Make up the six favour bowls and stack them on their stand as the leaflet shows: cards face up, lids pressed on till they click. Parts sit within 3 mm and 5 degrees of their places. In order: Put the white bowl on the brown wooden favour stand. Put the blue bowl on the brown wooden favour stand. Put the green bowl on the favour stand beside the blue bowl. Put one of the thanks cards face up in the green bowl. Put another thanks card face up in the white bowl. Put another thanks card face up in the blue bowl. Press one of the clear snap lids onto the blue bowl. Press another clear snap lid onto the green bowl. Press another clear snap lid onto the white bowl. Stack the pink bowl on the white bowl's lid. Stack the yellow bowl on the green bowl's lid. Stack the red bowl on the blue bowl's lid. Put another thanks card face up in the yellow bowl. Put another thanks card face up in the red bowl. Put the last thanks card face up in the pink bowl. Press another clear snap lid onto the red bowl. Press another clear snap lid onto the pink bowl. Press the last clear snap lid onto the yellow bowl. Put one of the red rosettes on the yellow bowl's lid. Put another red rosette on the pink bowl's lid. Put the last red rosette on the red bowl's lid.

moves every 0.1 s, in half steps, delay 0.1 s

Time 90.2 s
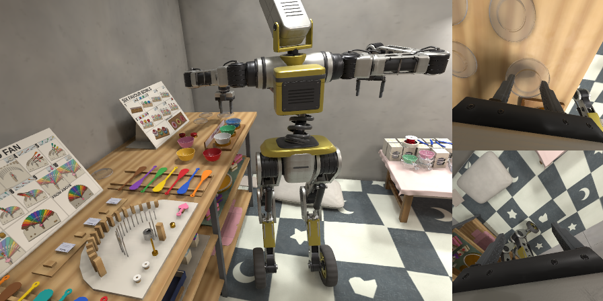C525 R667597585500600500578500437095e688549517 L491621649500600500595500469053e452556589

L602470489
L602470489500502500500
L602470489e545488537
L604470491e552484540
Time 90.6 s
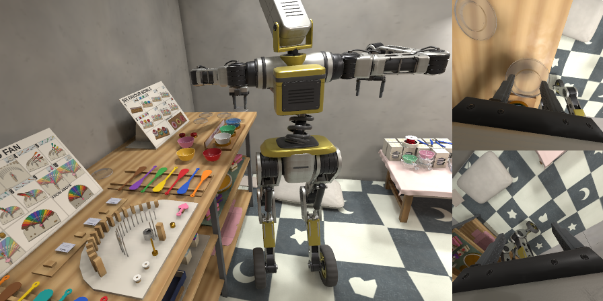C525 R667597585500600500578500437095e688549517 L513614647499600500595501468053e461554597

L600472490
L593474490
L571480493501500498500
L545486496
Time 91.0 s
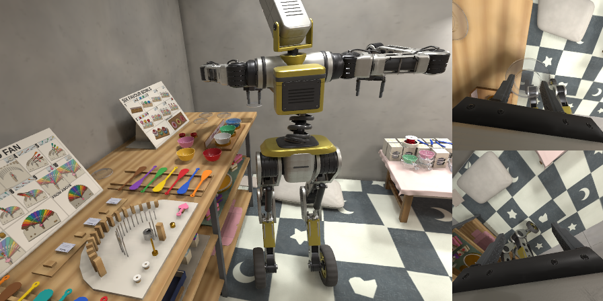C525 R667597585500600500578500437095e688548517 L532609644499600500595501468053e472552604

L521494498
hold
L500500500
hold
B499500499
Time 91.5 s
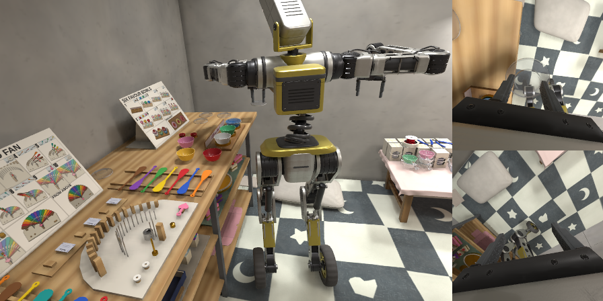C525 R667597585500600500578500437095e688548517 L535608644500600501595500468053e474552605

B491500490
B477501474
B462501456
R502498492 L504496495 B451502443
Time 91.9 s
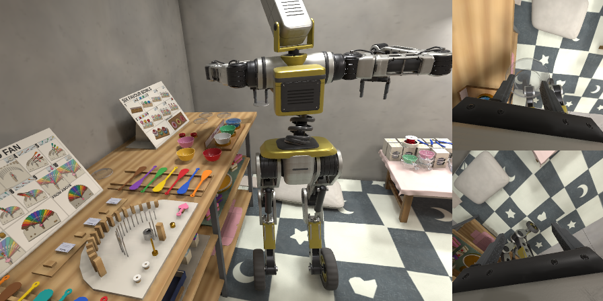C525 R670597570500600500573500432095e687548499 L542608637500600500592500462053e479552602

B445503436
L502500500500502500500 B445504436
B450503443
B461502455
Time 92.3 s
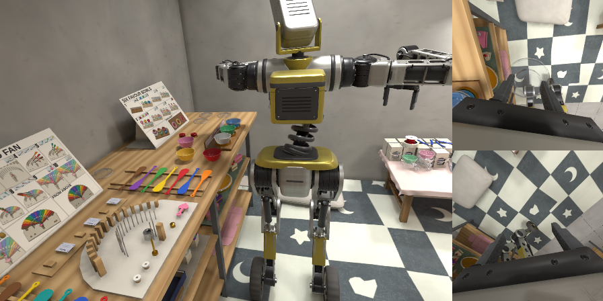C525 R674597525500600500560500420095e677548453 L561608615500600500583500445053e493552593

L498502502 B476501472
B490500489
R500502508 L496502504 B488500499
B474500502
